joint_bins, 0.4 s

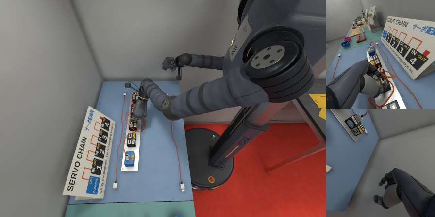R joints -16 9 -13 115 -35 -67 8, 404 -285 869, 2 -57 -82, 100 3 0, 17, tips 15 24 124, 15 69 126, 6 43 74, -10 40 66, -21 39 59. L joints 41 -2 -76 47 11 -97 171, 533 108 790, 40 12 -91, 27 -96 -1, 6, tips 18 -32 124, 16 -61 126, 7 -46 63, -10 -43 56, -22 -42 51. Torso joints 839. Base. Camera 256 541 1560, 13 -58 -81, -97 -24 2

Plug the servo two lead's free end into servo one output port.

128 128 128 128 128 128 128 46 128 128 128 128 128 128 128 128 128 128 128 128 128 128 128 128 128 128 128 128 128 128 35 128 133 129 128 123 129 128 128 128 128 128 128 128 128 128 128 128 128 128
